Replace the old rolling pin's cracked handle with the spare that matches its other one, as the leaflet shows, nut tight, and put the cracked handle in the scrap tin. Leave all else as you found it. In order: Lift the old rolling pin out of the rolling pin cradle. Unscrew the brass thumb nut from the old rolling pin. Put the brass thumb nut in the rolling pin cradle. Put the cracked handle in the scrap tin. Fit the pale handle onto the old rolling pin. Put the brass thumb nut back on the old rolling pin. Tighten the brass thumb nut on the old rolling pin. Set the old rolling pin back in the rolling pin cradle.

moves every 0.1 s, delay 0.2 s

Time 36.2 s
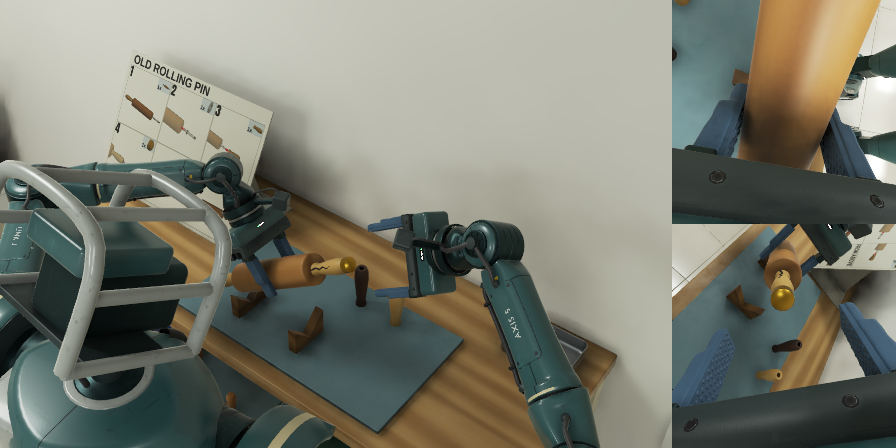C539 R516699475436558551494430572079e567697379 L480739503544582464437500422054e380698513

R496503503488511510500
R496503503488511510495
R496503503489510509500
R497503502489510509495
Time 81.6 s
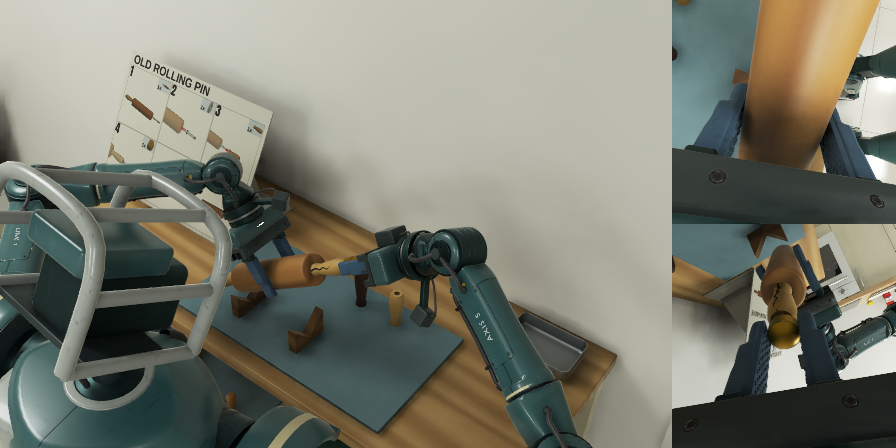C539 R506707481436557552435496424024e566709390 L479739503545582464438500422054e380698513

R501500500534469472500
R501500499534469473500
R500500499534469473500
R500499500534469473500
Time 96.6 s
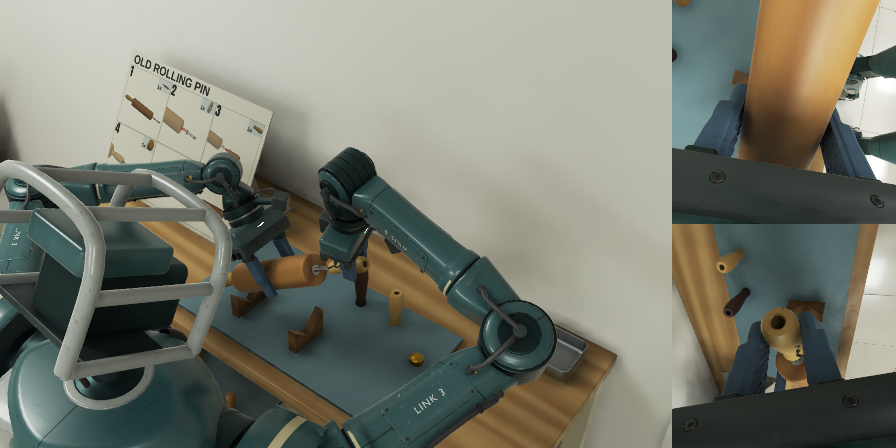C539 R509707480506596526455526415025e555678412 L480739503545582464437500422054e380698513

R510491492
R509492494
R508493495
R505495496
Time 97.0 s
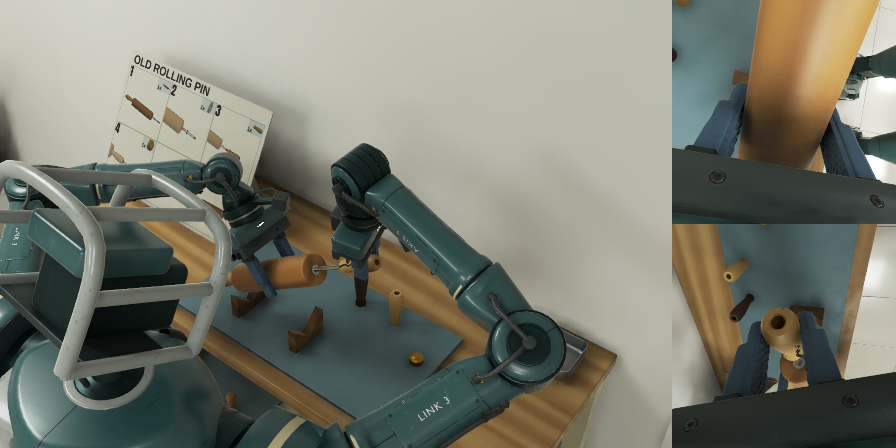C539 R513704476506596526455526415025e556677409 L479739503545582464437500422054e380698513

R503497497
hold
hold
hold
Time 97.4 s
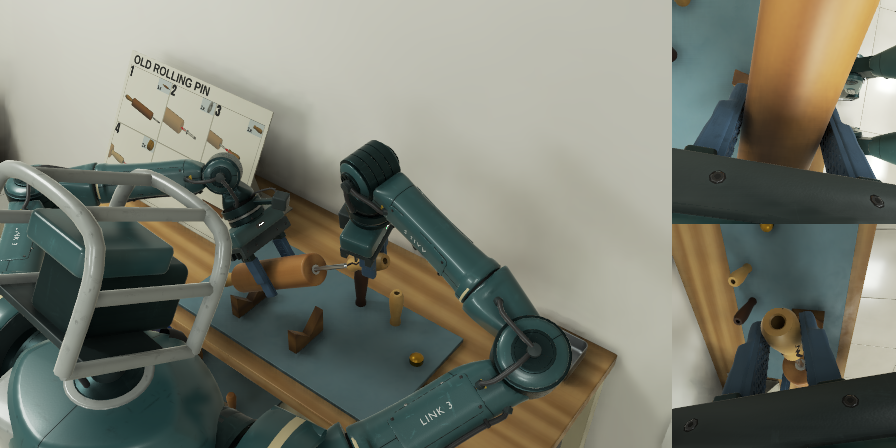C539 R515702475506596526455526415025e557677407 L479739503545582464438500422054e380698513

R501499499
R502498498
R504496497
R507495496
R513497495501502501500
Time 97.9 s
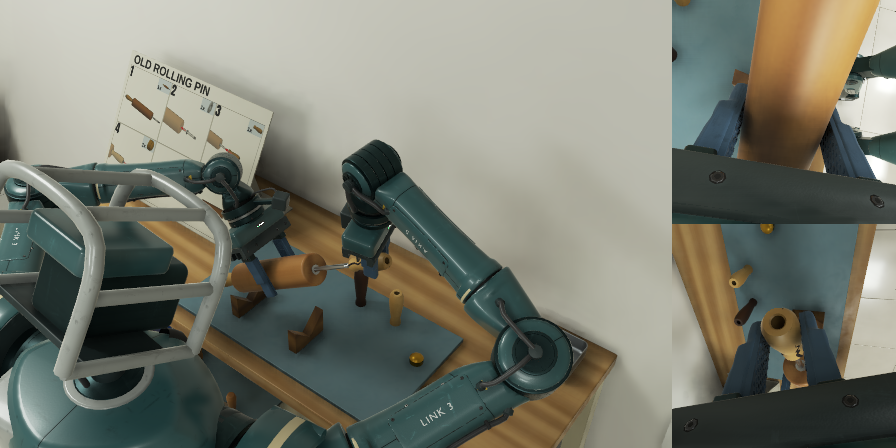C539 R516701474506596526455526415025e557677406 L479739503545582464438500422054e380698513

R519500496502503503500
R526505498502504505500
R531509501503505506500
R534513504504507507500
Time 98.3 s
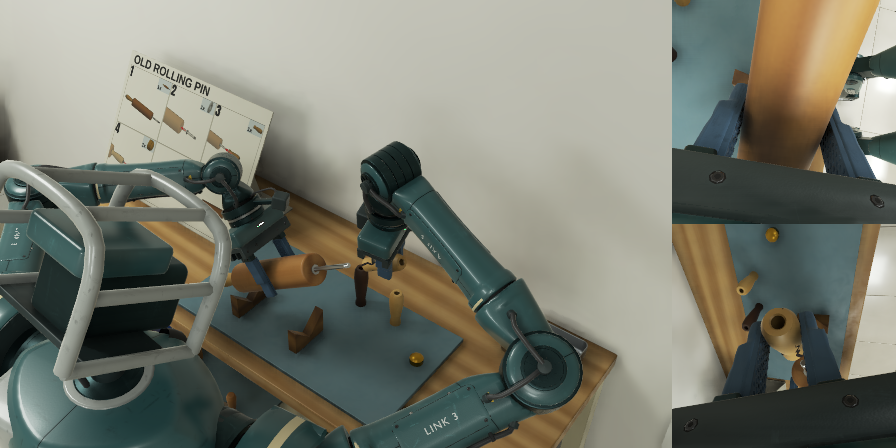C539 R524701473503596528451525417025e560680401 L479739503545582464438500422054e380698513

R537516506504508508500
R539517507504508508500
R540517508504508508500
R540517508505508509500
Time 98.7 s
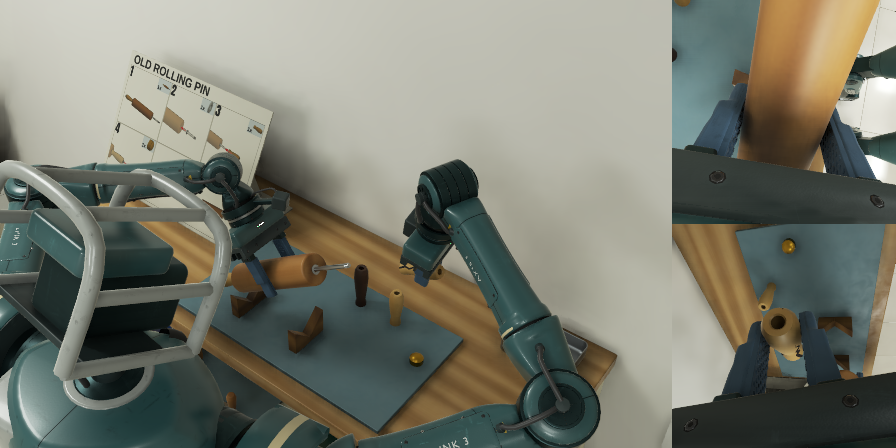C539 R539707475495594533439523424025e564687393 L479739503545582464438500422054e380698513

R539517508505508509500e504513485
R538519508504508508500e503511489
R537521509504508508500e502511493
R534524510504508508500
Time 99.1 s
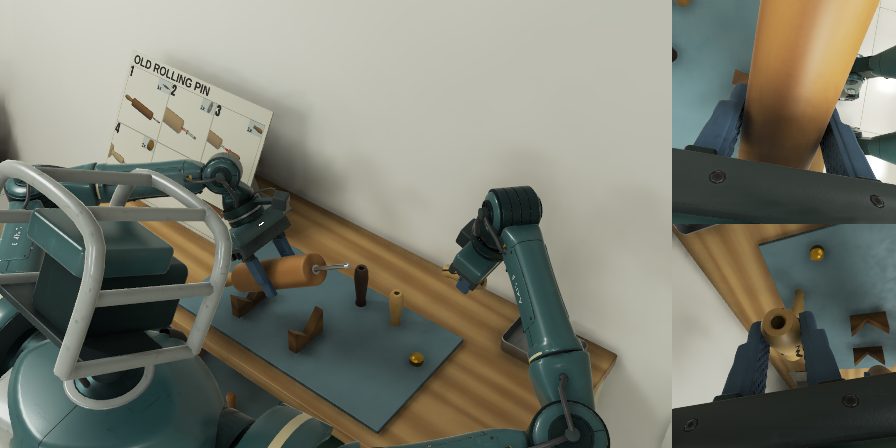C539 R558716480487591540427518434025e566693388 L479739503545582464438500422054e380698513

R531526511504507507500
R528530512504507506500
R526533512504507506500
R526534512503506506500
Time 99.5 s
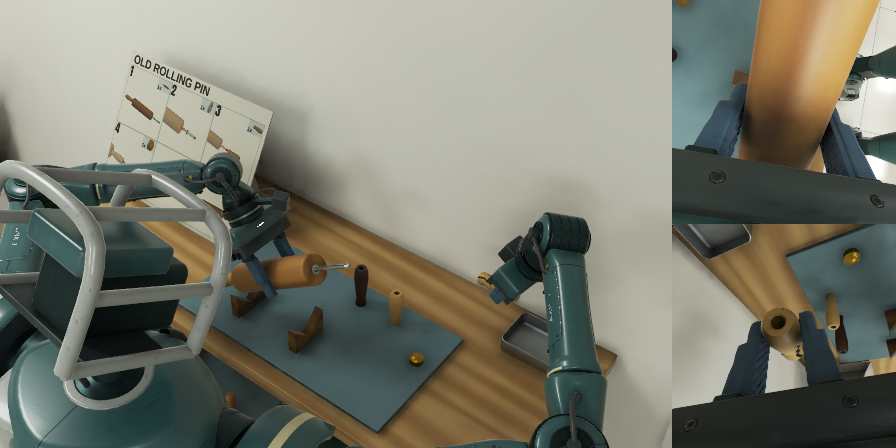C539 R571728484482586547419513443025e566699387 L479739503545582464438500422054e380698513

R526534513503506507500
R526534514504507507500
R526533513504507506500
R525532512503506506500
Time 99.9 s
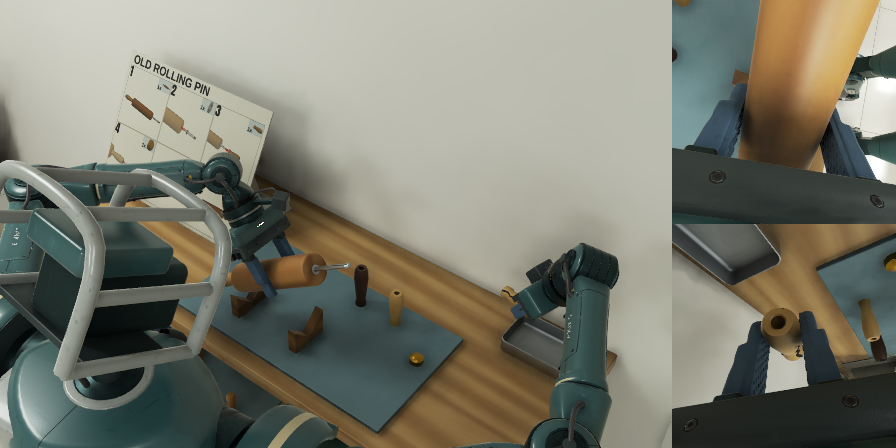C539 R581741489478583552414508450025e566705392 L479739503545582464438500422054e380698513

R522530511503506506500
R519527510503505505500
R516521509503504503500
R511515507502503502500
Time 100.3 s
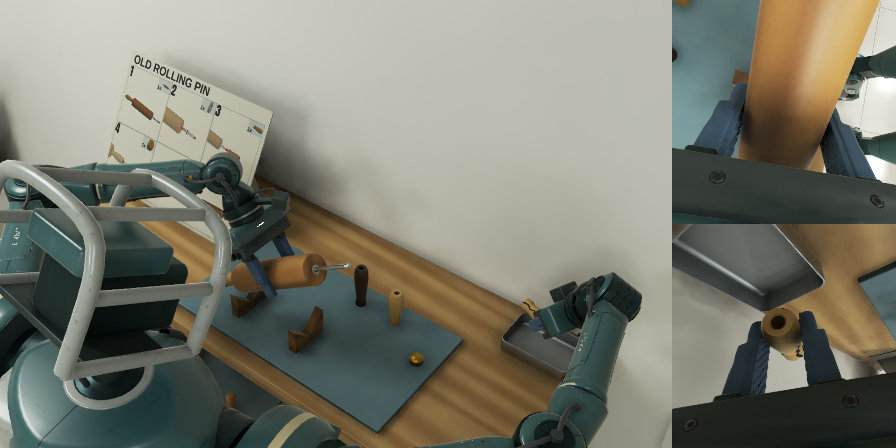C539 R591755495475578558409502458025e564712399 L480739503545582464438500422054e380698513

R507510504501502502500
R503504501500501501500
hold
hold
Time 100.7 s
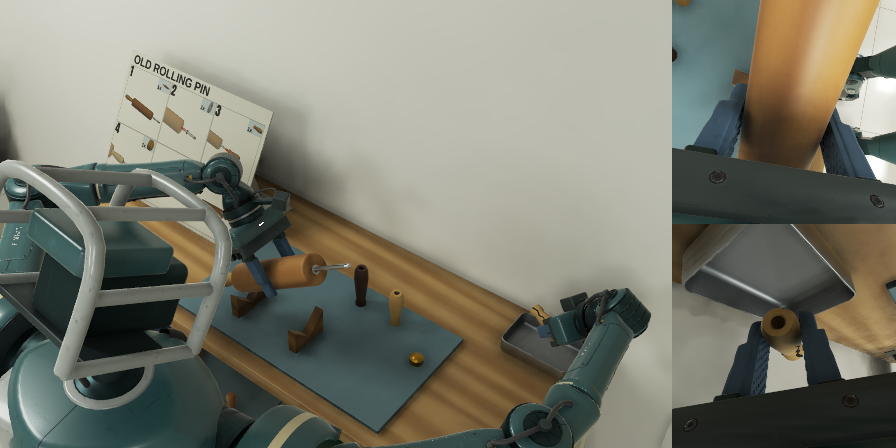C539 R594758496474576559408500460025e562714404 L480739503545582464438500422054e380698513

R500499500
R500500500
R500502500
R500505500
R501509500
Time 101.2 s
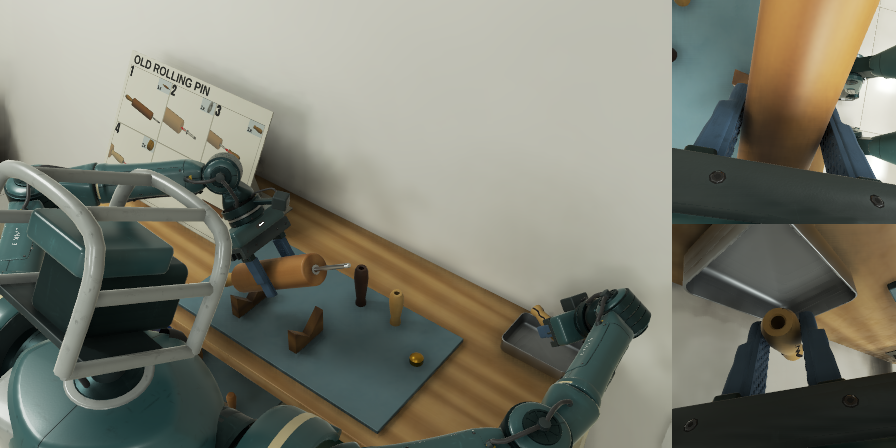C539 R594759496475577559408500460025e562714404 L479739503545582464438500422054e380698513

R501513499
R501516499
R500517500
R499516500
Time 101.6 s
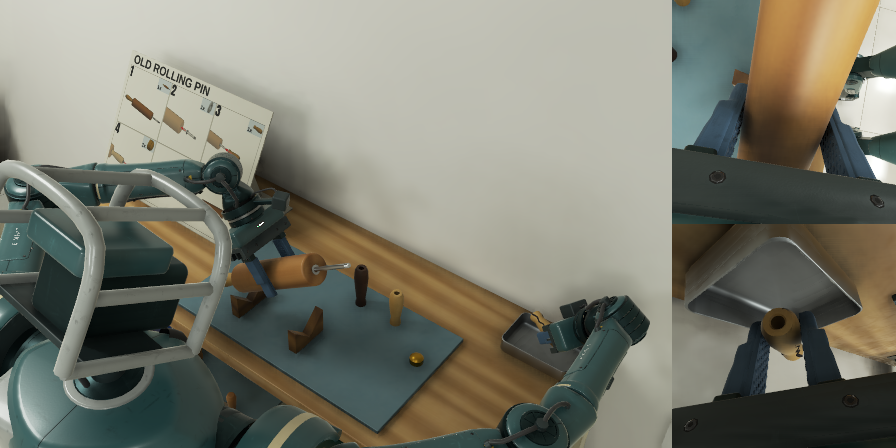C539 R594764496475577559408500460025e561716405 L480739503545582464438500422054e380698513

R499513500
R500509500
R500506500
R500504500
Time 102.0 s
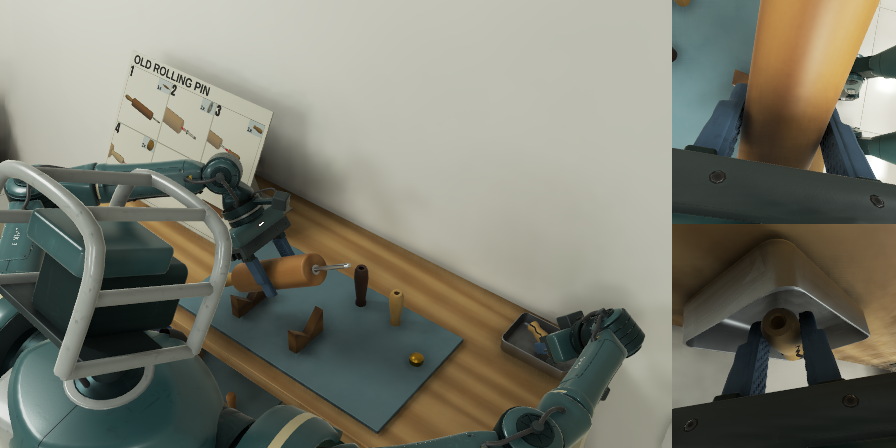C539 R594770496475577559408500460025e560719406 L480739503545582464438500422054e380698513

R500502500
R500501500
hold
hold
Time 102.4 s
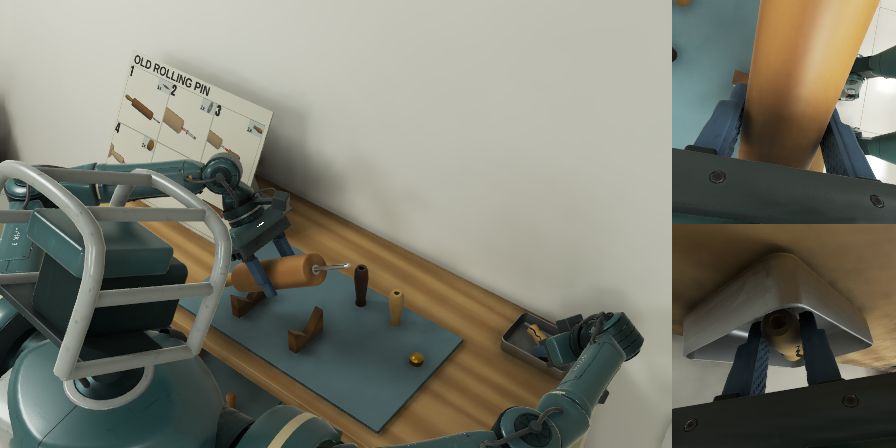C539 R594771496475577559408500461025e560719407 L479739503545582464438500422054e380698513

R500500500500500500514
R500500500500500500508
hold
hold
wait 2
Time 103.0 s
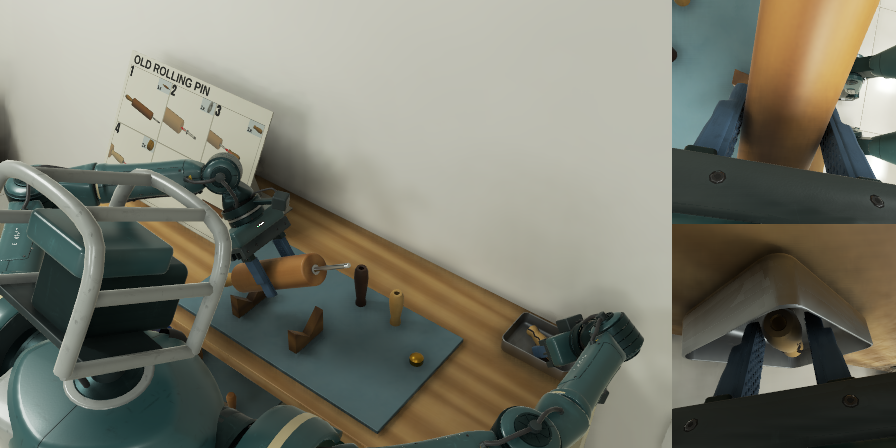C539 R594771496475577559408500461033e560719407 L479739503545582464438500422054e380698513

hold
R500498499
R501496498
R501492498
R501489497
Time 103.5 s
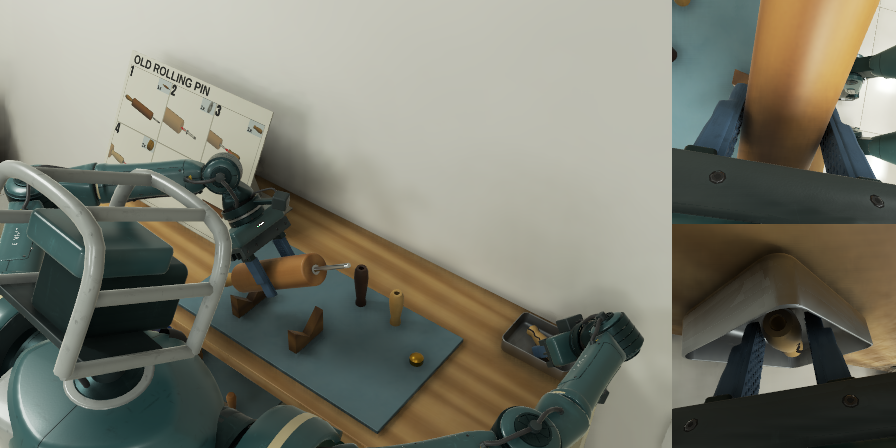C539 R594770496475577559408500460033e560719406 L480739503545582464438500422054e380698513

R501485495
R500482494500500500503
R496481495498499499500
R490480498497497497505
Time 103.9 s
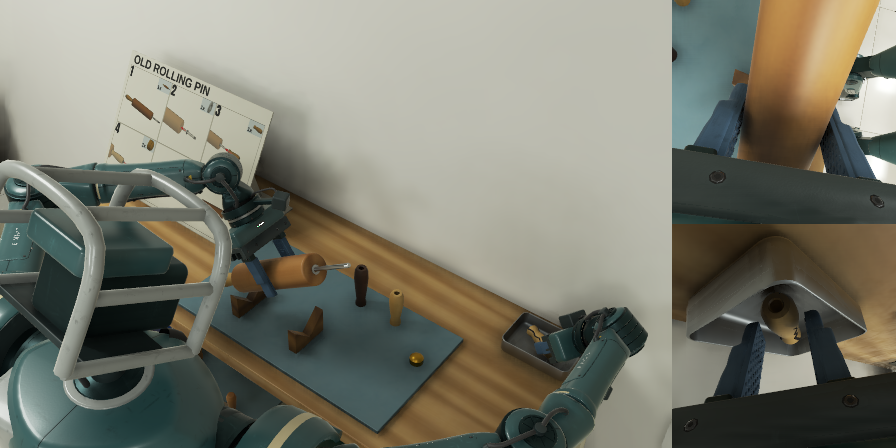C539 R594765495475577559408500461033e562717403 L480739503545582464438500422054e380698513

R481479501495495496500
R474478503493494495503
R467479506491493494500
R463480507490492493500e499482508
